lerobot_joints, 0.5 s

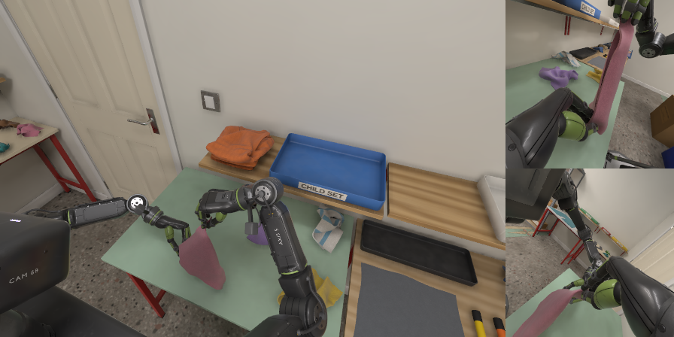R joints 55 24 -32 101 -76 90 140, 400 -24 340, -10 37 -93, -25 89 38, 0, tips 16 37 125, 23 49 125, 4 50 125, -13 47 121, -28 49 109. L joints 46 52 -65 100 118 -50 -7, 378 80 155, -56 -54 -63, -70 72 0, 0, tips 15 -36 125, 22 -52 126, 4 -49 127, -12 -47 122, -28 -49 110. Torso joints 450. Base. Camera 65 -306 923, 69 28 -67, 38 -92 0
{"right_j1.pos": 55.4, "right_j2.pos": 24.3, "right_j3.pos": -31.8, "right_j4.pos": 101.1, "right_j5.pos": -75.6, "right_j6.pos": 89.8, "right_j7.pos": 140.4, "right_grip.pos": 0, "right_thumb_x.pos": 15.9, "right_thumb_y.pos": 36.7, "right_thumb_z.pos": 125.3, "right_index_x.pos": 22.9, "right_index_y.pos": 49.2, "right_index_z.pos": 125.3, "right_middle_x.pos": 4.0, "right_middle_y.pos": 49.9, "right_middle_z.pos": 125.3, "right_ring_x.pos": -12.5, "right_ring_y.pos": 47.1, "right_ring_z.pos": 121.2, "right_little_x.pos": -28.0, "right_little_y.pos": 49.2, "right_little_z.pos": 109.1, "left_j1.pos": 46.2, "left_j2.pos": 51.5, "left_j3.pos": -65.1, "left_j4.pos": 100.2, "left_j5.pos": 118.3, "left_j6.pos": -50.5, "left_j7.pos": -7.5, "left_grip.pos": 0, "left_thumb_x.pos": 14.9, "left_thumb_y.pos": -35.8, "left_thumb_z.pos": 125.4, "left_index_x.pos": 21.7, "left_index_y.pos": -52.5, "left_index_z.pos": 126.2, "left_middle_x.pos": 4.5, "left_middle_y.pos": -49.4, "left_middle_z.pos": 126.6, "left_ring_x.pos": -12.4, "left_ring_y.pos": -47.1, "left_ring_z.pos": 121.8, "left_little_x.pos": -28.0, "left_little_y.pos": -49.1, "left_little_z.pos": 109.6, "t1.pos": 450.2, "forward.pos": 0.0, "left.pos": 0.0, "turn_left.pos": 0.0}

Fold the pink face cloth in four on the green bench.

{"right_j1.pos": 49.8, "right_j2.pos": 32.1, "right_j3.pos": -30.7, "right_j4.pos": 115.6, "right_j5.pos": -86.8, "right_j6.pos": 82.7, "right_j7.pos": 156.7, "right_grip.pos": 0, "right_thumb_x.pos": 17.2, "right_thumb_y.pos": 60.3, "right_thumb_z.pos": 115.5, "right_index_x.pos": 19.9, "right_index_y.pos": 37.0, "right_index_z.pos": 120.6, "right_middle_x.pos": 4.4, "right_middle_y.pos": 43.6, "right_middle_z.pos": 122.1, "right_ring_x.pos": -12.5, "right_ring_y.pos": 47.8, "right_ring_z.pos": 121.1, "right_little_x.pos": -27.8, "right_little_y.pos": 49.7, "right_little_z.pos": 109.0, "left_j1.pos": 50.9, "left_j2.pos": 62.8, "left_j3.pos": -66.4, "left_j4.pos": 114.5, "left_j5.pos": 105.6, "left_j6.pos": -44.1, "left_j7.pos": 8.1, "left_grip.pos": 0, "left_thumb_x.pos": 17.6, "left_thumb_y.pos": -61.2, "left_thumb_z.pos": 115.7, "left_index_x.pos": 19.7, "left_index_y.pos": -37.7, "left_index_z.pos": 120.1, "left_middle_x.pos": 4.9, "left_middle_y.pos": -40.5, "left_middle_z.pos": 121.8, "left_ring_x.pos": -12.4, "left_ring_y.pos": -47.0, "left_ring_z.pos": 121.8, "left_little_x.pos": -27.9, "left_little_y.pos": -49.1, "left_little_z.pos": 109.6, "t1.pos": 449.0, "forward.pos": -0.2, "left.pos": 0.0, "turn_left.pos": 0.0}
